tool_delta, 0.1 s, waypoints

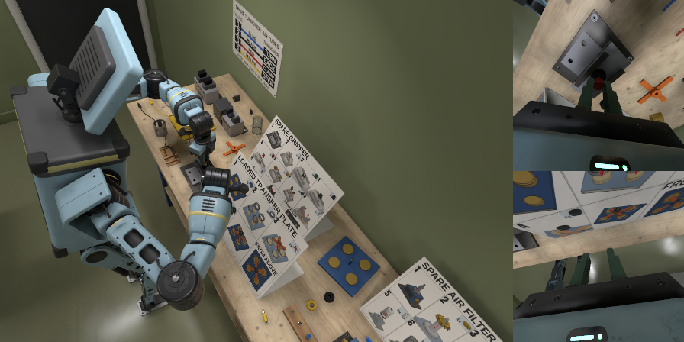R -64 999 582, 0 100 0, 51 0 -86, 31. L -143 1072 886, 1 100 0, 49 -1 87, 18. Base. Camera 1170, 5 79 62, 100 -6 0

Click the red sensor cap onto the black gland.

R500500500500501500500 L500500502500501500482 B500500500
